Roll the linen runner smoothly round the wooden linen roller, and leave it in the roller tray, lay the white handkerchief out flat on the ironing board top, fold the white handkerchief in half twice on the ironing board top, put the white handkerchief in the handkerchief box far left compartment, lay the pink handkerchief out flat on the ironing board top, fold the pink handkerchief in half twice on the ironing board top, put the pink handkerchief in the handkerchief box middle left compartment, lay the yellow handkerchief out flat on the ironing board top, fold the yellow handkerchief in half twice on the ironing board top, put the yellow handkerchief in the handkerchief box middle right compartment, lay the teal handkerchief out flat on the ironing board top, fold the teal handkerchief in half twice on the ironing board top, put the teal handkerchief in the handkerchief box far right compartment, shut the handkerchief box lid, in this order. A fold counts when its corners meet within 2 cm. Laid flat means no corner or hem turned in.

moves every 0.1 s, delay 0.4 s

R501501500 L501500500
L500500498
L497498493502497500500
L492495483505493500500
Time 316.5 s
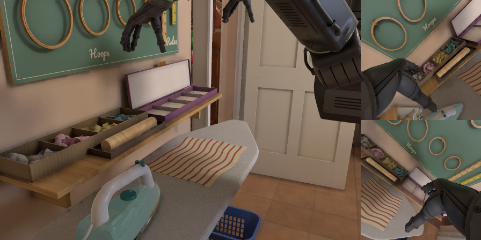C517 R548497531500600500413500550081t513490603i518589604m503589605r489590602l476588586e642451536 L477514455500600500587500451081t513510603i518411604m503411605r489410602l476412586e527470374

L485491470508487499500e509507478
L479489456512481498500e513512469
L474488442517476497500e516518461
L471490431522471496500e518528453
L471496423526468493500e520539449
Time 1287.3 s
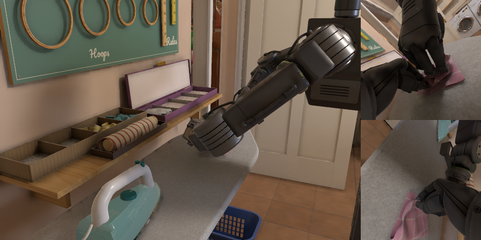C517 R538611526491591541423519440000t512538603i517547606m504545605r489541602l477542592e595542585 L524612533512586549476551417000t513468606i517456606m505458607r489461602l477460592e524564425

hold
hold
hold
hold
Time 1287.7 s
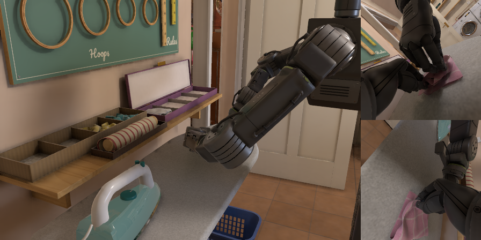C517 R538611526491591541423519440000t512538603i517547606m504545605r489541602l477542592e595542585 L524612533512583555476556421000t513468606i517456606m505458607r489461602l477460592e527568423

L501502500
L501504500
L501505500
L500505499
L500505499
L500504499
L501504500
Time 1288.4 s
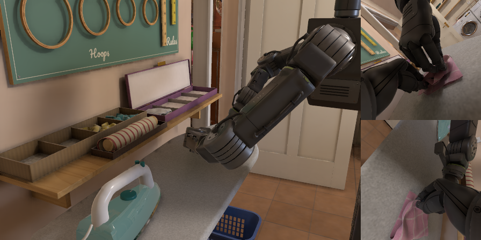C517 R538611526491591541423519440000t512538603i517547606m504545605r489541602l477542592e595542585 L524613533512583555476556421000t513468606i517456606m505458607r489461602l477460592e528568423

L501504500
L501501500
hold
hold
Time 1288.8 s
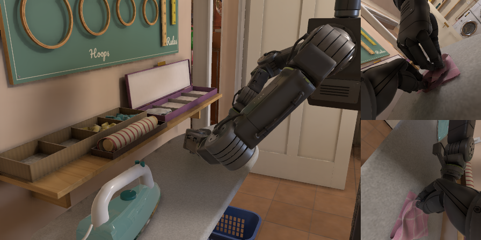C517 R538611526491591541423519440000t512538603i517547606m504545605r489541602l477542592e595542585 L524614533512583555476556421000t513468606i517456606m505458607r489461602l477460592e528569423

hold
hold
hold
hold
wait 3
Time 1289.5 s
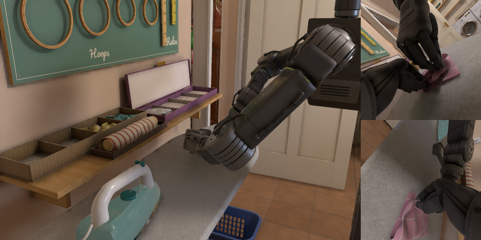C517 R538611526491591541423519440000t512538603i517547606m504545605r489541602l477542592e595542585 L524614533512583555476556421000t513468606i517456606m505458607r489461602l477460592e528569423

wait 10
L500501501
L498501503
L497501505
L496501505
L496501505
L496501505
L496501505
L496501505
L496502505
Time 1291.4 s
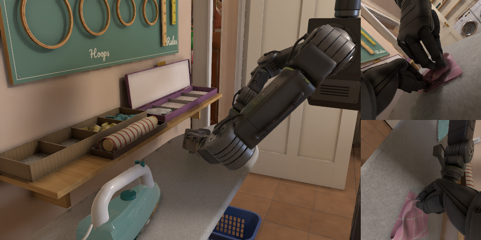C517 R538611526491591541423519440000t512538603i517547606m504545605r489541602l477542592e595542585 L523614534513583555476556421000t513468606i517456606m505458607r489461602l477460592e528569425

L496501505
L496501505
L496501505
hold
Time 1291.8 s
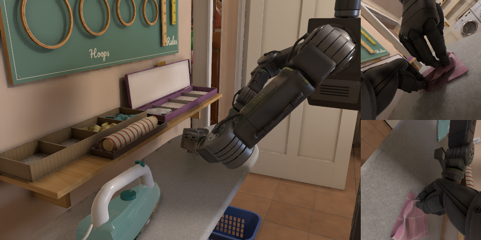C517 R538611526491591541423519440000t512538603i517547606m504545605r489541602l477542592e595542585 L522614535513583555476556421000t513468606i517456606m505458607r489461602l477460592e528569427

hold
hold
hold
L500501500
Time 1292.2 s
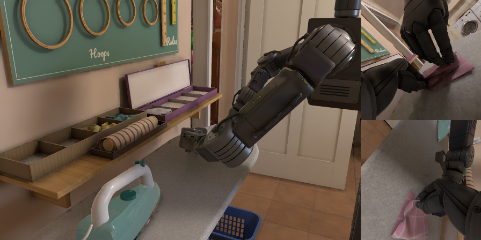C517 R538611526491591541423519440000t512538603i517547606m504545605r489541602l477542592e595542585 L520614537513583555476556421000t513468606i517456606m505458607r489461602l477460592e528569429

L500500501499500500500
R502501500 L501498502496500500500
R502502500 L501496502493500500500
R502502501 L502495503491500500500
L502495503490500500500
R502502501 L501495504487500498500
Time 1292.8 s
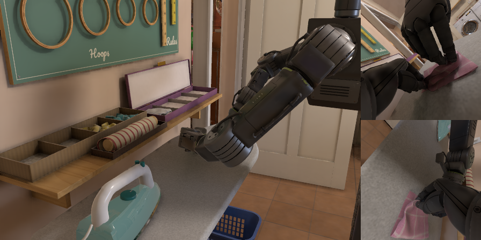C517 R538611526491591541423519440000t512538603i517547606m504545605r489541602l477542592e595542585 L520614538513583555476556421000t513468606i517456606m505458607r489461602l477460592e528569429

R502502501 L500496504484501497500
L500496505481501495500
R501502501 L500498505480502495500
R501503500 L500498505480501495500
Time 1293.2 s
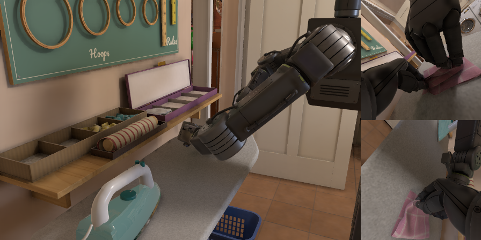C517 R538611527491591541423519440000t512538603i517547606m504545605r489541602l477542592e595542585 L520613538513587548476549416000t513468606i517456606m505458607r489461602l477460592e524565431

R501503500 L499498504482501495500e488474528
R501503500 L499498503487501497500e492481520
hold
hold
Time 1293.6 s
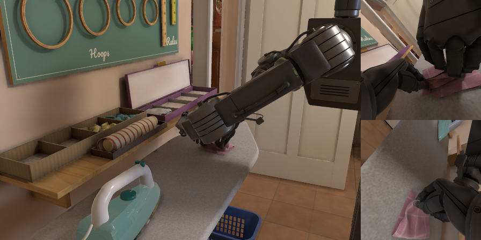C517 R539611527491591541423519440000t512538603i517547606m504545605r489541602l477542592e596542585 L520612539517593532477535409000t513468606i517456606m505458607r489461602l477460592e517556436

hold
hold
hold
Rt502511495i500490496m500496498r500501500l500501500 L501501499t502477492i499513495m499507496r500499500l499498500
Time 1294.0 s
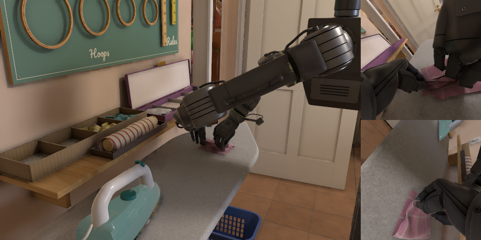C517 R539612527491591541423519440000t512538603i517547606m504545605r489541602l477542592e596543585 L520612540521596517477521405000t513468606i517456606m505458607r489461602l477460592e514549443

Rt501502499i500496498m500500499r500505500l499505500 Lt501489496i500505498m499500498r500494500l499494500
R501501500t500493501i500501499m500504500r500508500l500507500 L502501499t500501498i501496499m499494498r500489500l499490500
Rt500491502i499503500m500504500r500508500l501506500 Lt501503498i502492500m500492499l500490500
Rt500491502m500504500l500506500 Lt500504498i502491500m500493499r500493500l501495500
Rt500495501r500503500 Li501495499l501496500
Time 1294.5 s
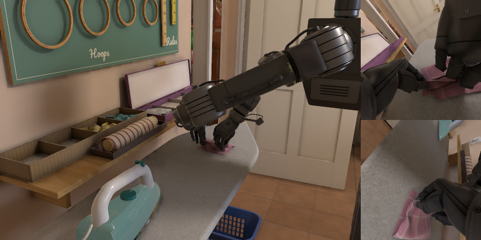C517 R539612528491591541423519440000t512538603i518547606m503545605r489541602l477542592e596543585 L520611540521596516477521405000t512468606i516456606m504458607r489461602l477460592e514549444

Rt500499500m500501500 Lt500502500i500500499m500499500l500498500
Rt500499500r500502500l500502500 Lt500502500i500500499m500499500r500498500l500497500
Rt500496500i500504500m500504500r500504500l500504500 Lt500504500i500497500m500497500r500496500l500495500
R500500499t500496500
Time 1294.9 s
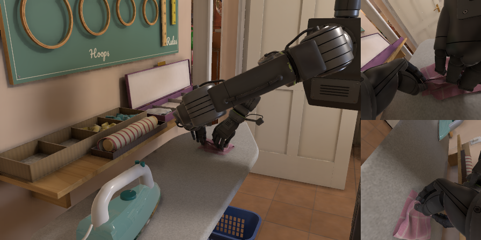C517 R539612528491591541423519440007t513530604i517550605m503549605r489549602l478550592e596543585 L520612540521596516477521405007t513470604i517450606m503451605r489451602l477450592e514549443

hold
Rt500499500m500501500 Lm500498500r500498500
R499501498t500499500r500501500l500501500 L500501498r500499500
R498501496i500501500m500501500r500501500l500501500 L498501496t500501500i500499500r500499500l500499500
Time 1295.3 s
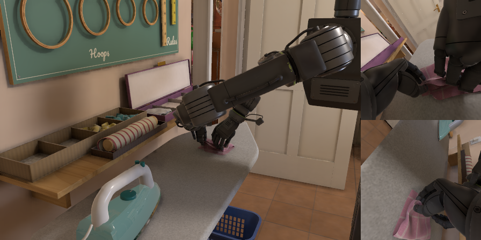C517 R539612528491591541423519440011t513527604i517551606m503551605r489552602l477553592e596543585 L520612540521596516477521405012t512473604i518448605m503449605r489448602l477446592e514549443

R497501493r500501500l500501500 L495501492
R497501491t500499500r500501500l500501500 L493501490t500502500i500498500m500499500r500499500l500499500
R497501490i500501500m500501500r500501500l500501500 L493500489
R497500490t500499500r500501500l500501500 L493500489m500498500r500498500l500499500
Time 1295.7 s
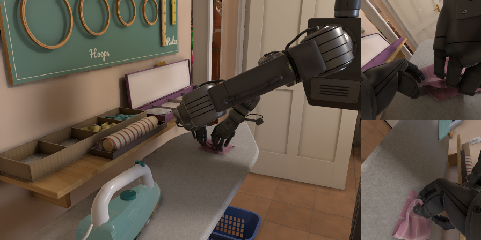C517 R538612527491591541423519440017t512524604i517554606m503554605r489554602l477556592e596543585 L520612540521596516477521405017t512475604i518446605m503446605r489445602l477444592e514549443

R497500490t500498500i500502500m500501500r500502500l500502500 L493500490r500499500
R498500490t500499500i500501500r500501500l500501500 L493499490t500502500i500499500m500498500r500498500l500498500
R499497490498501501500t500498500i500502500m500502500r500502500l500502500 L493497490499498501500
R500492490495502502500i500501500m500501500r500501500l500501500 L494494490498495501500i500498500m500498500r500498500l500498500
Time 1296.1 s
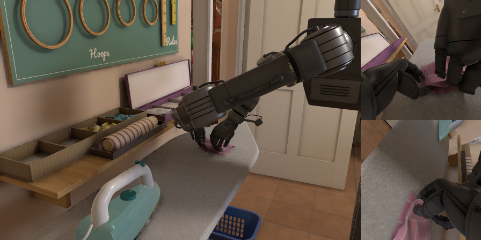C517 R537612525491591541423519440019t512524604i517555606m503555605r489556602l477557592e594543584 L518612538521596516477521405020t512477604i518444605m503445605r489444602l477443592e514549441

R501487492492503503500t500498500i500502500m500502500r500502500l500502500 L496490490498493502500
R503484493490504504500i500501500r500501500l500501500 L497487490497491503500t501502500i500498500m500498500r500498500l499498500
R506482495488505505500t500498500i500502500m500502500r500502500l500502500 L497485491497488504500e487468490
R509481497487507506500i500501500r500501500l500501500 L496484491496485505500t500503500i500498500m500498500r500498500l500498500e486461494
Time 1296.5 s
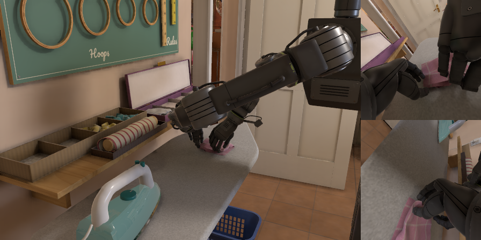C517 R536612522491591540423519440022t512522604i517557606m503556605r489557602l477559592e592544582 L516611535521596516477520405023t512478604i518443605m503443605r489442602l477441592e514549439

R512480500486509508500t500498500i500502500m500502500r500502500l500502500 L496483491495483506500e487458496
R515479503486511508500i500501500m500501500r500501500l500501500 L497483491495482506500t500502501i500498500m500498500r500498500l500498500e490465495
R519478506486511509500t501498500i500502500m500502500r500502500l500502500 L497482491495481506500e495479492
R522478509486511509500i500501500m500501500r500501500 L497482492495480506500t500502500i500498500m500498500r500498500l500498500e498492489
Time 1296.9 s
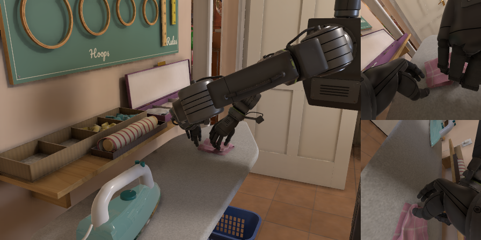C517 R537607520489594532420511441026t512520604i517558606m503558605r489559602l477560592e595544584 L514608532517597515485517403027t513480604i518441605m503440605r489440602l477439592e511543435

R526476512486511509500t500497500i500502500m500502500r500502500l500503500 L495482492495479506500t500501500
R528475514486511509500t500498500 L494482493495479506500t500501500
R524479513489509507500 L495485495497483505500
hold
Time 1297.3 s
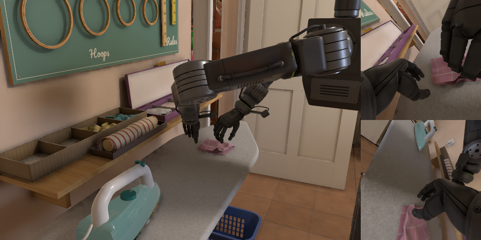C517 R540601520484597519414496449029t512519604i517560606m503560605r489561602l477562592e603546588 L513603529508599511502511401031t513483604i518439605m503438605r489438602l477437592e507532433

L499497498499495502500
hold
hold
L501500499
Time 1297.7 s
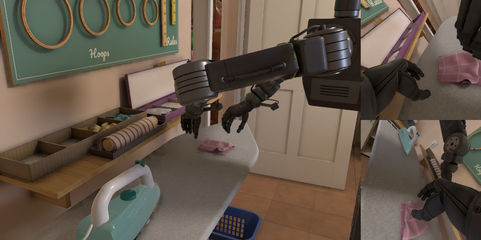C517 R548593523476597507410481461033t513516604i517562606m503562605r489563603l477565592e618546594 L511597527500600507523507403034t512484604i518438605m503437605r489437602l477436592e507533430

hold
hold
L506501499495497501500t500498500r500501500
L511502499491493501500i500501500m500502500r500502500l500501500
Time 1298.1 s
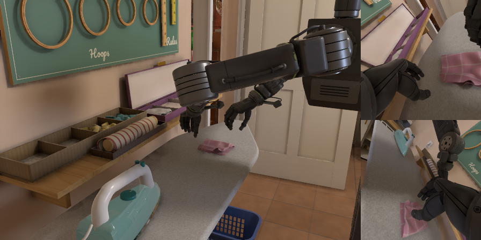C517 R549592524475597506409479463033t513516604i517562606m503562605r489563603l477565592e621545594 L510596526499600506527506404034t512484605i518438605m503437605r489437602l477436592e508533430

L516504498487490501500t500495499m500501500
L517505498485488501500t500499500m500502500r500502500
L518507499484488501500t500497500l500501500
L517508499484487501500t501492499i499504500m500502500r500501500l500502500
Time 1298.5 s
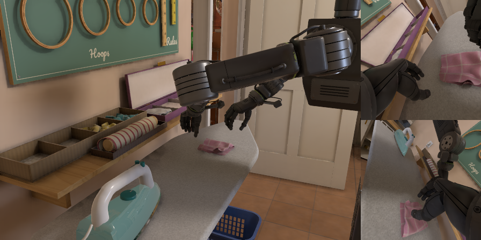C517 R549592524475597506409479463033t513516604i517562606m503562605r489563603l477565592e621545595 L511596526498600504528504404033t512483605i518438605m503437605r489437602l477436592e508533430

L515510500484488501500t501500500i499500500m501500500r500501500
L513510501484488501500t500495499i500503500m500502500r500502500l500502500e504499535
L512511502484488501500t499504500i500501500e505494539
L511511502484488501500t499502500m500502500l500502500e506488541
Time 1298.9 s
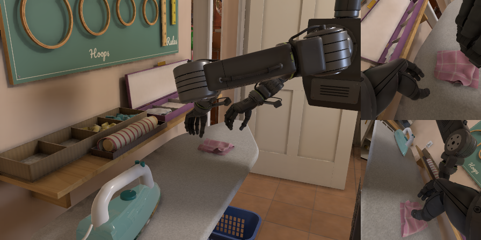C517 R549592524475597506409479463033t513516604i517562606m503562605r489563603l477565592e621545594 L516598525498599489540490409029t513480604i518439605m503439605r489439602l477437592e508533436

L511511503484488502500t500499500r500501500e508486543
L510512503485488502500t501491498i500503499m500502499e510486543
L509514504489491502500t500499500i500501500m500501500e510490536
R500499499500500500500 L508517504t500494499i500504500m500503500e509495529
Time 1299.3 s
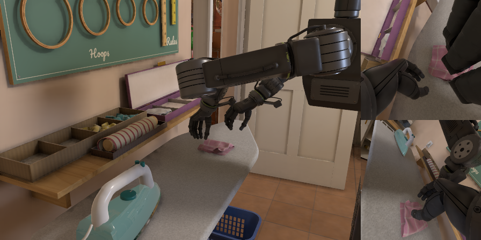C517 R549592524475597506409479463033t513516604i517562606m503562605r489563603l477565592e621545594 L520601525500595470552474419024t513478604i517442605m503441605r489441602l477439592e509532450

L508520505495497503500t499506502i500499501m500500501e509498526
R499495497e492496501 L507523504e510502525
L506520503495498506500
Rl498499500 L505516501m500499500
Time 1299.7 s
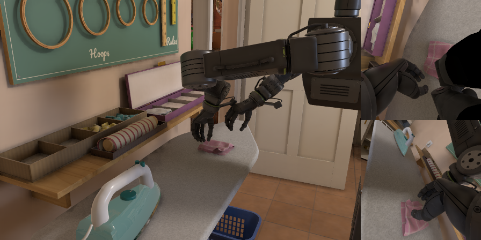C517 R550593525475597505409478464033t513516604i517562606m503562605r489563603l478565592e622546594 L522604526505592460559465427019t513474603i517443605m503443605r489442602l477440592e511529458

hold
Rl497499500
hold
Rl499500500
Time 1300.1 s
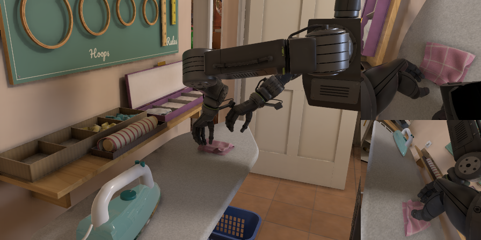C517 R550593524474597503409477465033t513516604i517562606m503562605r489563603l479565591e623546595 L523608528511591459558461429023t512479605i517443605m503443606r489442602l477440592e512528461

R501500502 Lt500501500i500499500m500499500r500499500l500499500
R505497512497501498500l500501500 L502500498502502504500
R509494524495501497500 L502499498503503504500t501502500i500498500m500498500r500498500l500498500
R513491534493502496500 L502499498503503505500
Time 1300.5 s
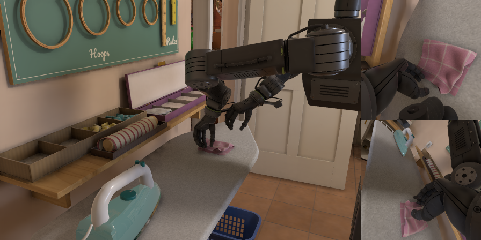C517 R549592524474597506409478464034t513516604i517562606m503562605r489563603l477564592e621545595 L524610528506589455561462431024t512479605i517442605m503442605r489442602l477440592e514529465

R514490540491503496500l496500501 L501499497505505504500
R514491543489505496500 L500501495508507504500t500501500i500499500m500499500r500499500l499499500
R512492544488506496500 L499503493512509505500t500502500i500499500m500499500r500498500l499498500
R500501499500500500500 L500501499500500500500t500506500i500494500m500494500r500494500l500494500
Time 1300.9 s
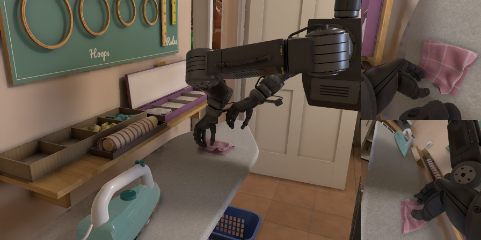C517 R551591526476597504409479463034t513516604i517562606m503562605r490563603l481565591e623543596 L524609528504588454563462433027t512480605i517441605m503441605r489441602l477439592e514529467

R498502495501501501500r499498500l490498501 L500503496501500498500
R494504489499500500500r499497499l486501501
L496501500
Rl499500500
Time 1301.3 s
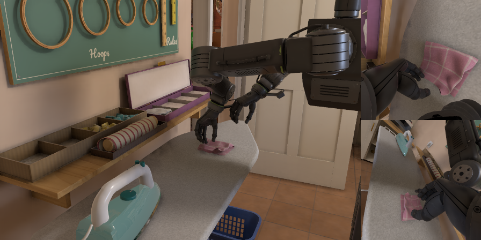C517 R556588534480598500410481461034t513516604i517562606m503562605r492566603l486566591e633536599 L526606531501584446567459438030t513482605i518440605m503439606r489439602l477437592e517528473

hold
R501502499
R501503497l499500500
R502504495
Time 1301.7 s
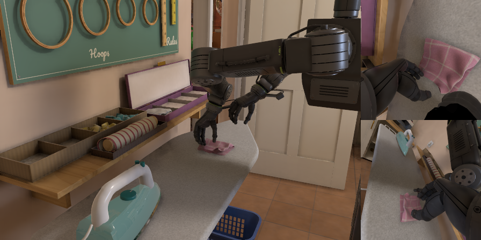C517 R555589532479598502410481461034t513516604i517562606m503562605r490563602l476564592e632537599 L525607529507583444568456442040t513487605i518434606m503434606r489434602l477432592e518529474

R504506493
R505507492
R506509492l499500500
R508511492
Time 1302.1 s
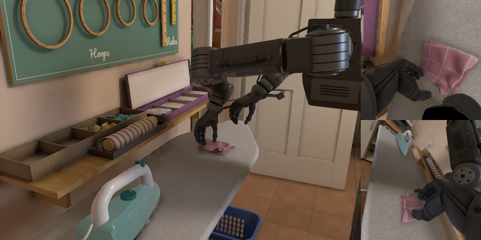C517 R555589532479598501410481462034t513516604i517562606m503562605r490563602l478565592e632537599 L525607529505584446568457440040t513487605i518434606m503434606r489434602l477432592e517528473

R511515491
R514519490
R517523489l501500500
R516523490e507513495
